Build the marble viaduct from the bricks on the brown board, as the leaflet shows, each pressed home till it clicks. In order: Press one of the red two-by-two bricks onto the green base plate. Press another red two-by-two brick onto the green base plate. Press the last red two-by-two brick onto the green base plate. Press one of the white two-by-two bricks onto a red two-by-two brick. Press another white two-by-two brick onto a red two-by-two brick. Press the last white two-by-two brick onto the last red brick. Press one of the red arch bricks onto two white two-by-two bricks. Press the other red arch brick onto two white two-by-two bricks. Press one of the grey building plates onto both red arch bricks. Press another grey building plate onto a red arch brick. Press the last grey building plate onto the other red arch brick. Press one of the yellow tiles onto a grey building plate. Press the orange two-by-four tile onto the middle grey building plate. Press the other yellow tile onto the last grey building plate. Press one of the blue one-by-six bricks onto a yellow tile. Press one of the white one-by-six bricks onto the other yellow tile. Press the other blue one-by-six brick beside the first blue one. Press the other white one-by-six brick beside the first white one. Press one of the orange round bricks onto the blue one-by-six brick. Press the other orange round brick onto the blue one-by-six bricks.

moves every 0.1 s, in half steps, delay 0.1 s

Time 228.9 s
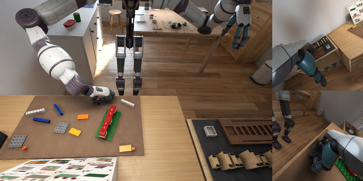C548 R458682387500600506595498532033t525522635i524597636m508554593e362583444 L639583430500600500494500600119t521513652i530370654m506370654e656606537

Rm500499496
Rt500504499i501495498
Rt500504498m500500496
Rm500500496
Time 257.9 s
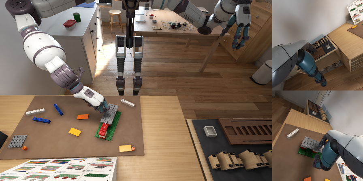C548 R455658353503600501590498457019t524531633i526586635m509554593e359569442 L639583430500600500494500600119t521513652i530370654m506370654e656606537

R401512464500532500500t497492507i498508508e474496530
R401518466502530500500e477498527
R401516464500530500500t500498502e481498523
R400514463500532500500e482498520
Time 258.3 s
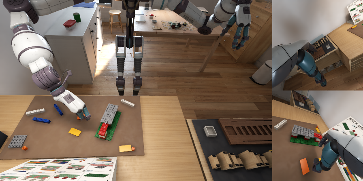C548 R433660345504600501578498437035t522520640i523598643m509554593e353568449 L639583430500600500494500600119t521513652i530370654m506370654e656606537

R401516464500532500500e486498518
R401518464500532500500e490500513
R400514463498530500500e491500511
R401518464500530500500e495502507
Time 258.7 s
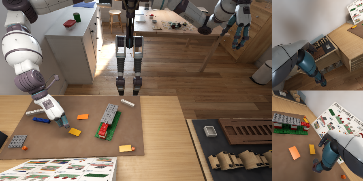C548 R412663337505600501561498421037t522519641i523598643m509554593e350568453 L639583430500600500494500600119t521513652i530370654m506370654e656606537

R401514464500532500500
R401512464500532502500
R401516464498532502500
R401518464498532500500e507506493
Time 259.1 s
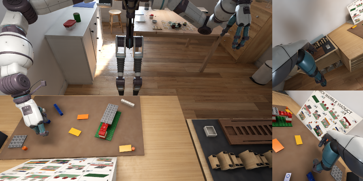C548 R390666330506600501541498409037t522519641i523598643m509554593e349569454 L639583430500600500494500600119t521513652i530370654m506370654e656606537

R401518464500530500500e511506489
R403514464498530500500e514508484
R413520469498528502500e516514482
R425518469498524502500e520514481
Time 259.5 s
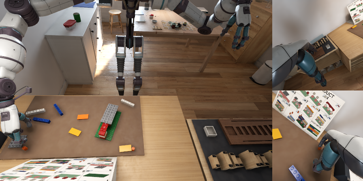C548 R369670323507600499519498402037t522519641i523598643m509554593e351571452 L639583430500600500494500600119t521513652i530370654m506370654e656606537

R451528480500516502500
R472524487500510502500
R489518493
R498514498
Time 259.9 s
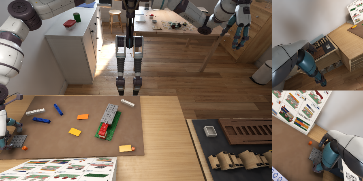C548 R357674318507600499506498400037t522519641i523598643m509554593e355575448 L639583430500600500494500600119t521513652i530370654m506370654e656606537

R502508500
R500502498498500500500
R500502498
R500502500
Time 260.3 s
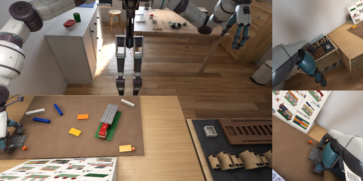C548 R357676317506600498506498400037t522519641i523598643m509554593e356576448 L639583430500600500494500600119t521513652i530370654m506370654e656606537

hold
hold
R496510499
R494520497
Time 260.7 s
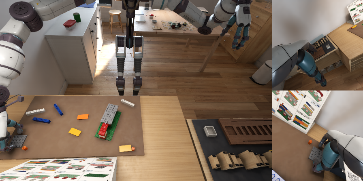C548 R357677317506600498506497400037t522519641i523598643m509554593e356576448 L639583430500600500494500600119t521513652i530370654m506370654e656606537

R496524499
R500518498
R500510498
hold
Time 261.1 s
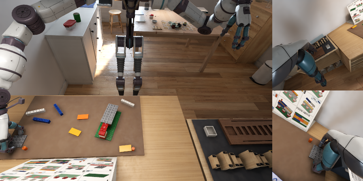C548 R356681317506600498506498400037t522519641i523598643m509554593e358580447 L639583430500600500494500600119t521513652i530370654m506370654e656606537

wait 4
Rt500500501
hold
hold
hold
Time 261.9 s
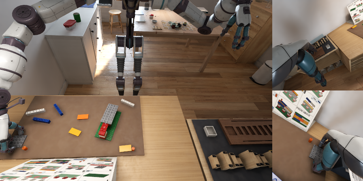C548 R356681317506600498506498400036t522520642i523598643m509554593e358580446 L639583430500600500494500600119t521513652i530370654m506370654e656606537

R500504500t501499500
R500506500t501498500
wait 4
Rt501497501
hold
hold
Rt502503494i501496494
Rt502505492i501495492
Ri501495493
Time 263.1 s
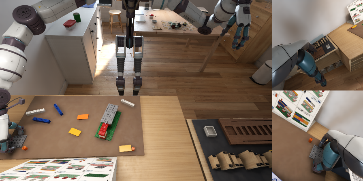C548 R356681317506600498506498400036t523519641i523596642m509554593e359580446 L639583430500600500494500600119t521513652i530370654m506370654e656606537

Rt499500502i500499501
Rt498502503i500495502m500500497
Rt499503503m500499496
Rt501504499i501495499
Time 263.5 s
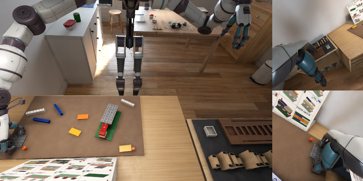C548 R356682317506600498506498400033t523521638i524595639m509555592e359580446 L639583430500600500494500600119t521513652i530370654m506370654e656606537

Rt501504498m500500496
Rm500500496
Rm500500496
Rt499504499m500500496
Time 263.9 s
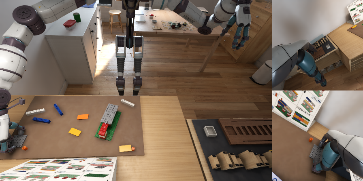C548 R356682317506600498506498400033t524521638i524595639m509554587e358580446 L639583430500600500494500600119t521513652i530370654m506370654e656606537

hold
R500496500m500501497
R500486500
R502468500
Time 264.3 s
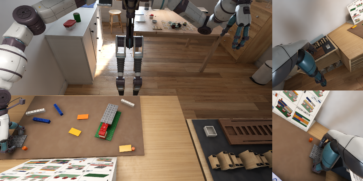C548 R356681317506600498506498400033t524521638i524595639m509554583e358580446 L639583430500600500494500600119t521513652i530370654m506370654e656606537

R518454502500494500500
R545444504500486500500e481460509
R574454511502476500500
R596468512502468500500
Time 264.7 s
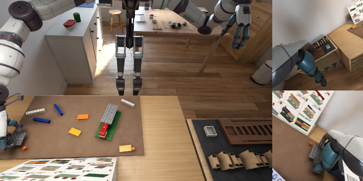C548 R360673317506600498511497401033t524521638i524595639m509555582e355574448 L639583430500600500494500600119t521513652i530370654m506370654e656606537

R608484512502464500500
R612488512502462500500e507498491
R612488512502462500500e512498484
R614486511502462500500e518504482
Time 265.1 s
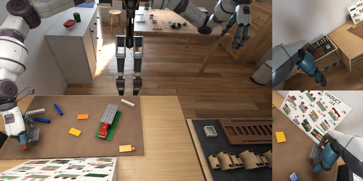C548 R382667320505600500535498406033t523521638i524595639m509555582e354572448 L639583430500600500494500600119t521513652i530370654m506370654e656606537

R614484511502462498500e521506479
R615484513502462498500e523506477
R613488516502464498500e525508475
R613486514502464500500e530508470
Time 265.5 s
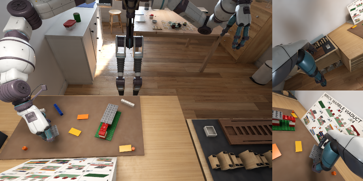C548 R406664323505600502559499419033t523521638i524595639m509555582e358573444 L639583430500600500494500600119t521513652i530370654m506370654e656606537

R610484512502464500500e536508467
R614484511502462498500e542508462
R612486512502462498500e545508462
R612486512502464500500e549508459
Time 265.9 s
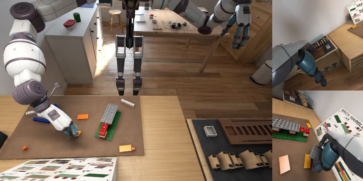C548 R427661325504600503577499436033t523521638i524595639m509555582e365574437 L639583430500600500494500600119t521513652i530370654m506370654e656606537

R610484510500464500500e553506459
R608488512500464500500e557506458
R598492511502468500500
R584498511502472500500
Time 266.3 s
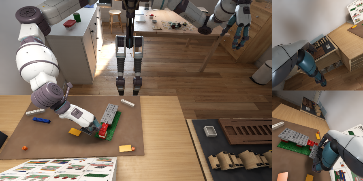C548 R451658328503600504591499459033t523521638i524595639m509555582e376575429 L639583430500600500494500600119t521513652i530370654m506370654e656606537

R558510509500480500500
R531522502500490500500
R510526501
R502520500
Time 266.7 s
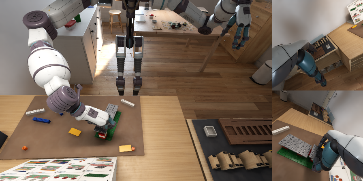C548 R467660330501600505597500476033t523521638i524595639m509555582e385578424 L639583430500600500494500600119t521513652i530370654m506370654e656606537

R498510500
R500504500
hold
R500502500
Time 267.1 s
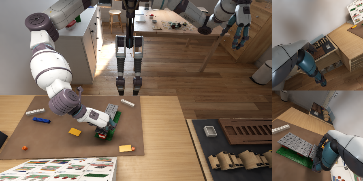C548 R467663330502600505597500476033t523521638i524595639m509555582e386580424 L639583430500600500494500600119t521513652i530370654m506370654e656606537

hold
hold
hold
hold
R500504498506500497500
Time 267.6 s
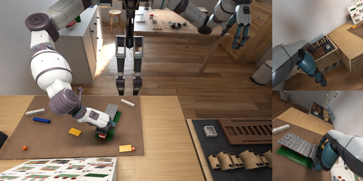C548 R467663330502600505597500476033t523521638i524595639m509555582e386580424 L639583430500600500494500600119t521513652i530370654m506370654e656606537

R500508498509500495500e517504492
R500508498
R500504498502500500500
R500504500
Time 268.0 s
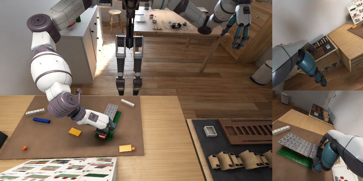C548 R467664330504599509597498476033t523521638i524595639m509555582e389581423 L639583430500600500494500600119t521513652i530370654m506370654e656606537

R500504502
hold
R500502502
R501502504
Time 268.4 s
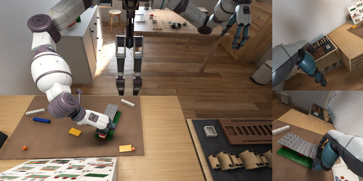C548 R467665330504599510597499476033t523521637i524595639m509555582e389581423 L639583430500600500494500600119t521513652i530370654m506370654e656606537

R501502504
R500504502
hold
R500504500t501504499m500500499
hold
